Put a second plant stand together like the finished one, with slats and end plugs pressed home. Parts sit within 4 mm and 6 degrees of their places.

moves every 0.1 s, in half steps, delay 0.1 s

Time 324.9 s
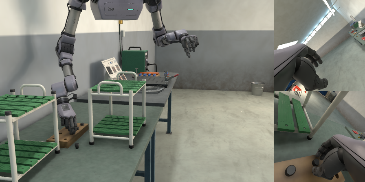C513 R417628590500600500555500416028t515525625i522569625m505568626r489540566l473538560e394532674 L573533639515577439492563577043t515482624i523424626m505425626r489460566l473462560e542518765

hold
Rt499505500i500496500m500496500
Rt499506500i500495500m500494500
Rt499507500i499495500m500494500
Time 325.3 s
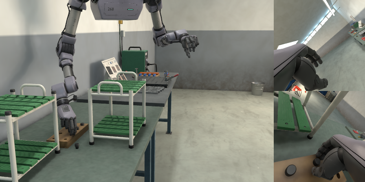C513 R417628590500600500555500416027t516525625i522566625m505566626r489540566l473538560e394532674 L573533639515577439492563577043t515482624i523424626m505425626r489460566l473462560e542518765

Rt499508499i499495500m500494499
Rt500508499i499494500m500494500
Rt500509499i500499500m500497500
Rt500507499m500500499
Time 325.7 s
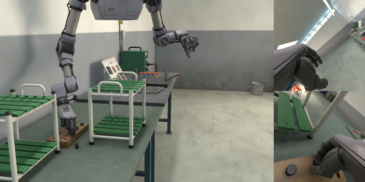C513 R417628590500600500555500416016t515529625i522561626m505559626r489540566l473538560e394532674 L573533639515577439492563577043t515482624i523424626m505425626r489460566l473462560e542518765

Rt502517495i499491497m500493496r500500499l500500499
Rt503530487i498482493m500485492r500500497l500500497
Rt505540479i498475490m500479489
R499496502r500500497l500500498
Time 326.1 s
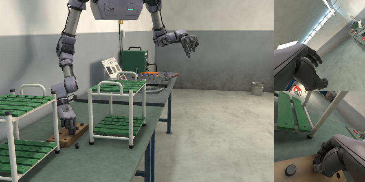C513 R417629590500600500555500417012t515533624i522561625m505558625r489540564l473538558e394532674 L573533639515577439492563577043t515482624i523424626m505425626r489460566l473462560e542518765

R499482504i498476490r500500497l500500498
R499468502t506537481l500500498
R500464500t505530486i498479491m500483491r500500497l500500498
R500474500t504526489i498481493m500485493l500500498
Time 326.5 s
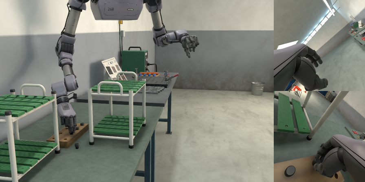C513 R417624591500600500555500416011t514534624i522562626m505559625r489540561l473538555e391531677 L573533639515577439492563577043t515482624i523424626m505425626r489460566l473462560e542518765

Rr500501497l500501498
Rl500501498
R500500500
Rm500486493r500501499l500501498
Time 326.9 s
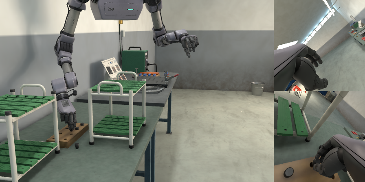C513 R417622591500600500555500416012t515533624i522561626m505558625r488541557l473539552e391531678 L573533639515577439492563577043t515482624i523424626m505425626r489460566l473462560e542518765

R501490490504498501500
R504474470508492502500
R511454447511484504500r500501499
R522436433511478504500t504529487i498481492m500485492l500501500
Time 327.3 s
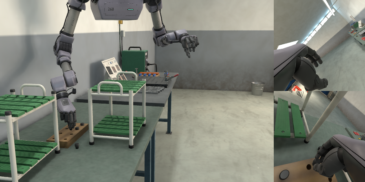C513 R418617585498600505560505420012t515533624i522561626m505558625r488542556l472540551e390531672 L573533639515577439492563577043t515482624i523424626m505425626r489460566l473462560e542518765

R533426431510474503500
R542420436507470504500t505533485i498479491m500484491
R550420443503468503500t506537482i498477490m500482490
R557420449499468504500t506538480i498476489m500481489
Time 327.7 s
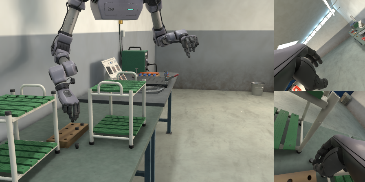C513 R426600572494599508575510435011t515533624i522561626m505558625r488543556l472541551e392531658 L573533639515577439492563577043t515482624i523424626m505425626r489460566l473462560e542518765

R561422455497468503500
R569422457495468503500
R571426462495468503500
R576426466493466502500
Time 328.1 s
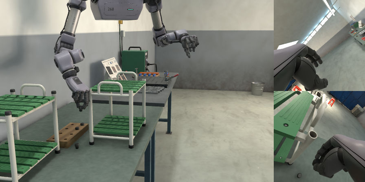C513 R440584563490599503588510454011t515533624i522561626m505558625r488543556l472541551e402532648 L573533639515577439492563577043t515482624i523424626m505425626r489460566l473462560e542518765

R578430473493466502500
R582436481494466500500
R588440487494464498500
R590446494497464497500
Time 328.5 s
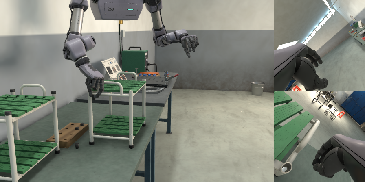C513 R457570558490599495597508477011t515533624i522561626m505558625r488543556l472541551e417532639 L573533639515577439492563577043t515482624i523424626m505425626r489460566l473462560e542518765

R590456502499464496500
R588464508504464495500
R585470515506462494500
R580474520506464494500
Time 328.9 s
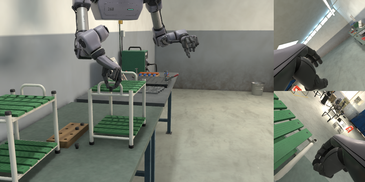C513 R476562559495600494600505504011t515533624i522561626m505558625r488543556l472541551e434529633 L573533639515577439492563577043t515482624i523424626m505425626r489460566l473462560e542518765

R576482525507464492500
R573488528511466491500
R557502525511472493500
R535520516506484496500
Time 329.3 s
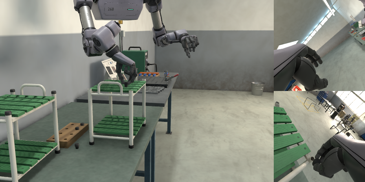C513 R491559565502600500596499528011t515533624i522561626m505558625r488543556l472541551e445524630 L573533639515577439492563577043t515482624i523424626m505425626r489460566l473462560e542518765

R515528507503494499500
R506516502501498498500
hold
hold
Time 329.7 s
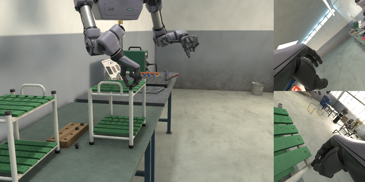C513 R493563566503600501595497531011t515533624i522561626m505558625r488543556l472541551e446524630 L573533639515577439492563577043t515482624i523424626m505425626r489460566l473462560e542518765

hold
R500504500
R499510502499500502500
R499514502t506537481
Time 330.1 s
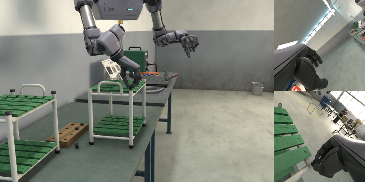C513 R493564566502600501595497531011t515533624i522561626m505558625r488543556l472541551e446524630 L573533639515577439492563577043t515482624i523424626m505425626r489460566l473462560e542518765

R502514501
hold
hold
hold
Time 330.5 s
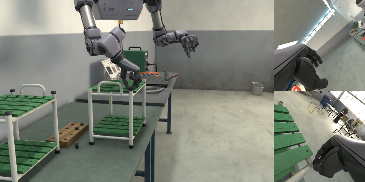C513 R493566566502600501595498531011t515533624i522561626m505558625r488543556l472541551e447524631 L573533639515577439492563577043t515482624i523424626m505425626r489460566l473462560e542518765

R498508499
R497514501
R497518501
R497518501
R495518503
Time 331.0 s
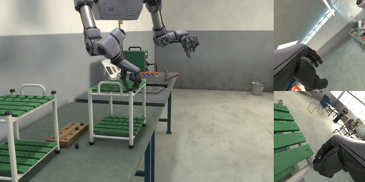C513 R493567566502600500595498531011t515533624i522561626m505558625r488543556l472541551e446524631 L573533639515577438492563577043t515482624i523424626m505425626r489460566l473462560e542518765

hold
R497510503
R497504503
R499498502
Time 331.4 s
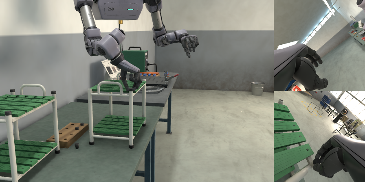C513 R493567566503600500595497531011t515533624i522561626m505557625r488543556l472541551e446525631 L573533639515577439492563577043t515482624i523424626m505425626r489460566l473462560e542518765

R499494502
R500494500
hold
R501494498
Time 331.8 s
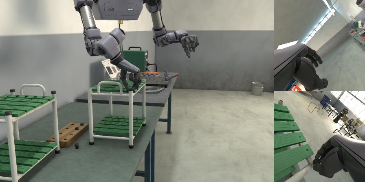C513 R493567566502600501595498531011t515533624i522561626m505558625r488543556l472541551e446525631 L573533639515577439492563577043t515482624i523424626m505425626r489460566l473462560e542518765

hold
Rt504529488i498481492m500486493
R500500500t501510497i499493498m500495498
R500502500t500499500i500501500m500501500
R500502500
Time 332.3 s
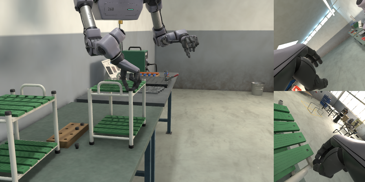C513 R493567566502600501595498531014t515531624i522562626m505558625r488543556l472541551e446524631 L573533639515577439492563577043t515482624i523424626m505425626r489460566l473462560e542518765

Ri500501500m500501500
Rt500500499
R500496500t500498500i500502500m500502500
R500474500t500495499i501505499m500507499r500499502l500499502
R498452499t500494500i501507499m500510499r500499505l500499504
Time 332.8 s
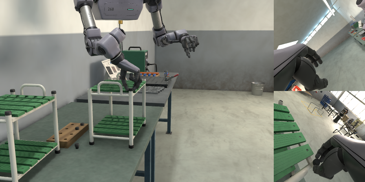C513 R493565566502600501595498531020t515528624i522565626m505562625r488542556l472540551e446524631 L573533639515577439492563577043t515482624i523424626m505425626r489460566l473462560e542518765

R485452493500506500500t500496501i500504500m500507500r500499505l500499504
R471468486502514501500t500499501i500501500m500503501r500499506l500499504
R447508476502524501500r500499505l500499504
R431542467500534500500m500499500r500499504l500499503
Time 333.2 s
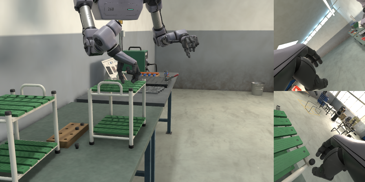C513 R487559563502600501598498522029t515525625i522569625m505569626r489541564l473539557e441525630 L574533639515577438492563577043t515482624i523424626m505425626r489460566l473462560e542518765

R419564465500538500500l500499502
R419564465500538500500
R417566471499538502500l500499501
R416566479499538502500
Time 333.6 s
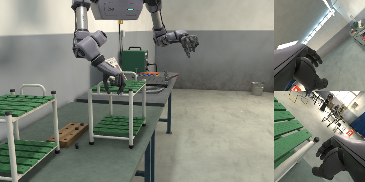C513 R470572556501600501600499494028t515525625i522569625m505568625r489540565l473538559e425528631 L573533639515577438492563577043t515482624i523424626m505425626r489460566l473462560e543518765

R416568492500540500500
R416568500500540500500
R416568512499540502500
R417566521497538501500
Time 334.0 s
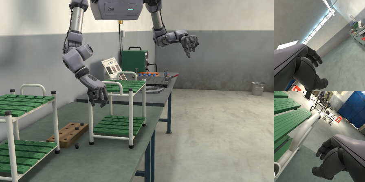C513 R453586555501600501594499466028t515525625i522569625m505568625r489540565l473537560e411531639 L573533639515577439492563577043t515482624i523424626m505425626r489460566l473462560e543518765

R416566531497538501500
R419568535499538502500
R429572531499538502500
R440580529499536502500
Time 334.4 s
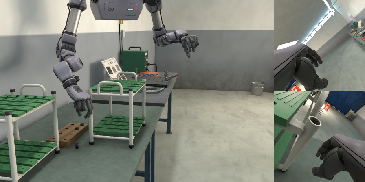C513 R436601562500600501581500441028t515525625i522569625m505568625r489540566l473537560e400532650 L573533639515577439492563577043t515482624i523424626m505425626r489460566l473462560e543518765

R457590522497522501500
R472598514
R485588506
R496568501500500500500
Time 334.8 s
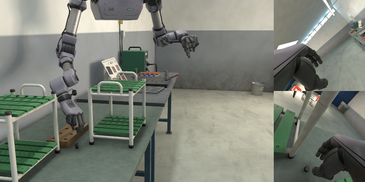C513 R429620565500600500575500433028t515525625i522569625m505568625r489540566l473537560e402533650 L573533639515577439492563577043t515482624i523424626m505425626r489460566l473462560e542518765

R502538501
hold
hold
hold
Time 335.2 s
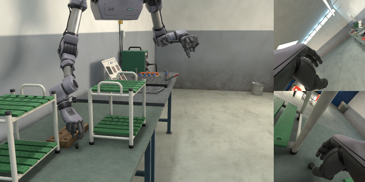C513 R429625565500600500574500433028t515525625i522569625m505568625r489540566l473537560e405532647 L573533639515577439492563577043t515482624i523424626m505425626r489460566l473462560e542518765

R500516500
R498532499
R501536498
R501532498
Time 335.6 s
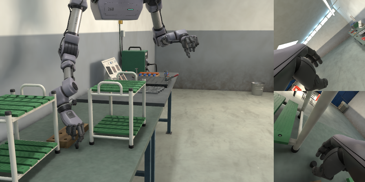C513 R429630565500600500575500433028t515525625i522569625m505568625r489540566l473537560e407532643 L573533639515577439492563577043t515482624i523424626m505425626r489460566l473462560e542518765

R500528500
R500522500
R500512500
hold
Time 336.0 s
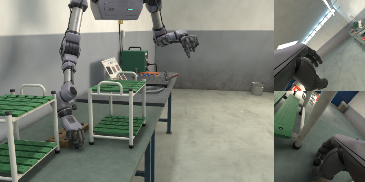C513 R429635565500600500575500433028t515525625i522569625m505568625r489540566l473537560e410530638 L573533639515577439492563577043t515482624i523424626m505425626r489460566l473462560e542518765

hold
Rt500502500i500499500m500498500
Rt500506500i500496500m500495500
Rm500495500
Rt500505500i500496500m500495500
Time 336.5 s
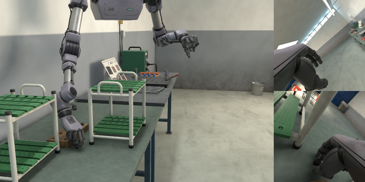C513 R429635565500600500575500433020t515530625i522566625m505564625r489540566l473537560e410530638 L573533639515577439492563577043t515482624i523424626m505425626r489460566l473462560e542518765

Rt500505500i500496500m500495500
Rt500505500i500496500m500495500
Rt500500499m500500499
Rt502516495i499493498m500493497r500500499l500500499
